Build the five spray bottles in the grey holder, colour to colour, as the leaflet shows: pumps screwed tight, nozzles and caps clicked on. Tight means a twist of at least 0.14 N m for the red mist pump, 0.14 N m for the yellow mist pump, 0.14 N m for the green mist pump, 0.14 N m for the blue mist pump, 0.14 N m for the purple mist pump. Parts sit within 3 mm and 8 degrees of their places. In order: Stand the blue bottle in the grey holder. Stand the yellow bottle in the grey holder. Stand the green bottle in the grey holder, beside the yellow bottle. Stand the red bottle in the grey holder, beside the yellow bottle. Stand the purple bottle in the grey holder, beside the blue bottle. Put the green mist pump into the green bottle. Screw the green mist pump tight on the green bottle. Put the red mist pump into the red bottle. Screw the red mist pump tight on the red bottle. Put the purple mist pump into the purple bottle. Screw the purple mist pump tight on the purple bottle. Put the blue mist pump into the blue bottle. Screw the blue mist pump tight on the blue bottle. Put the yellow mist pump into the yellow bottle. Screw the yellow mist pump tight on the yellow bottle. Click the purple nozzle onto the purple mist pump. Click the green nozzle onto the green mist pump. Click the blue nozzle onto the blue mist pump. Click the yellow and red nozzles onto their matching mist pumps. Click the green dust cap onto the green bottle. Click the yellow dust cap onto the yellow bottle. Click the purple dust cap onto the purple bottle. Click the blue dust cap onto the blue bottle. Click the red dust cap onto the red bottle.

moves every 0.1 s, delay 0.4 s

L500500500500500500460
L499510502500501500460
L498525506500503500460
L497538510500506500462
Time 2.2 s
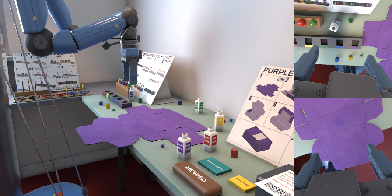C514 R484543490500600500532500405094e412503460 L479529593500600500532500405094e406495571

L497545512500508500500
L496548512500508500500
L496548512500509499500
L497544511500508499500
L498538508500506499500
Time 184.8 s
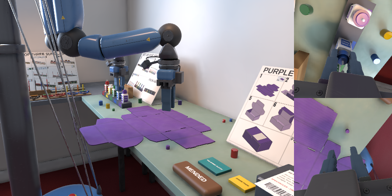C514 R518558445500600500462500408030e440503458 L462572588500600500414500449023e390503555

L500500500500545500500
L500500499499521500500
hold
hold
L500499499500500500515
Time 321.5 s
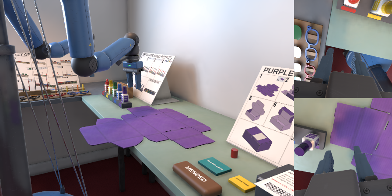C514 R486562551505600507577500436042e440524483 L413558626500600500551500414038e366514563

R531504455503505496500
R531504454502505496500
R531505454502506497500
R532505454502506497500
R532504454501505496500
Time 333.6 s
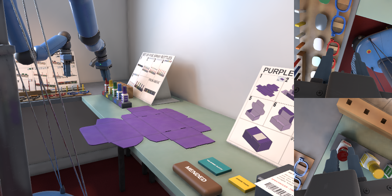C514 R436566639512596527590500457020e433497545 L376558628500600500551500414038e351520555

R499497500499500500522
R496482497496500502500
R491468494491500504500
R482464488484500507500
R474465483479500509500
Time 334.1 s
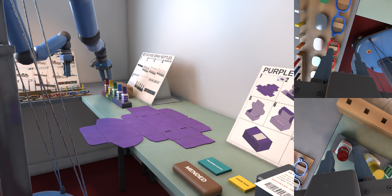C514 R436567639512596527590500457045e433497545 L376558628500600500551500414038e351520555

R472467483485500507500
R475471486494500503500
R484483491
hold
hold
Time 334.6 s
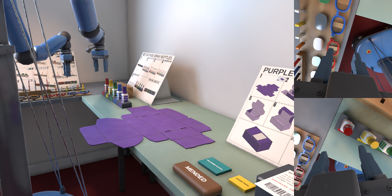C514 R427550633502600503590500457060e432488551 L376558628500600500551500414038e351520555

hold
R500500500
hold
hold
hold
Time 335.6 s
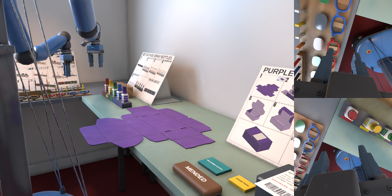C514 R421544630500600500590500457060e430489551 L376558628500600500551500414038e351520555

hold
hold
hold
hold
hold
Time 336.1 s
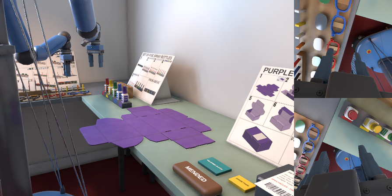C514 R421544630500600500590500457060e430489551 L376558628500600500551500414038e351520555

hold
hold
hold
hold
hold
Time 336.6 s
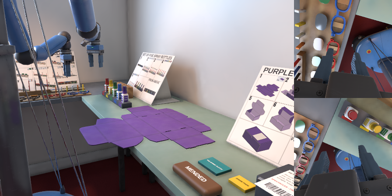C514 R421544630500600500590500457060e430489551 L376558628500600500551500414038e351520555

done
